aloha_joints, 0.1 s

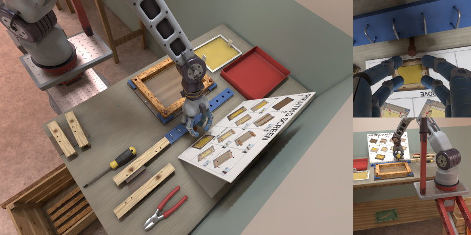R joints -28 41 96 -45 25 -14, 940 259 889, 49 -8 -87, 17 99 0, 28, tips 18 -22 147, 18 22 147, -18 22 146, -18 -22 146. Torso joints 380. Base. Camera 1036 -15 1505, -27 35 -90, 65 75 10
[-0.491, 0.714, 1.677, -0.787, 0.444, -0.240, 0.22, 0.018, -0.022, 0.147, 0.018, 0.022, 0.147, -0.018, 0.022, 0.146, -0.018, -0.022, 0.146, 0.380, 0.000, 0.000, 0.000]

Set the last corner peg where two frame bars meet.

[-0.492, 0.724, 1.676, -0.803, 0.438, -0.221, 0.22, 0.018, -0.022, 0.147, 0.018, 0.022, 0.147, -0.018, 0.022, 0.147, -0.018, -0.022, 0.147, 0.380, 0.000, 0.000, 0.000]
